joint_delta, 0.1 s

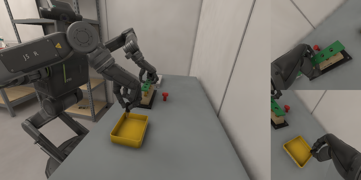R joints 113 54 -82 96 88 -72 19, 572 -231 144, 0 -1 -100, 90 43 -1, 4, tips 14 36 124, 23 56 125, 6 55 126, -10 43 56, -22 42 51. L joints 131 31 -113 107 76 -70 84, 547 102 91, 0 0 -100, -100 -9 0, 19, tips 17 -23 107, 17 -69 108, 6 -45 63, -10 -42 56, -22 -42 51. Torso joints 177. Base. Camera 726 -554 351, -33 85 -40, 93 36 0

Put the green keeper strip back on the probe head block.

R500500500499500500500496t500510497i499494498m500494498r500500500l501499501 L495502499497498503502485t501488496i502511495m500500500r500500500l500500500
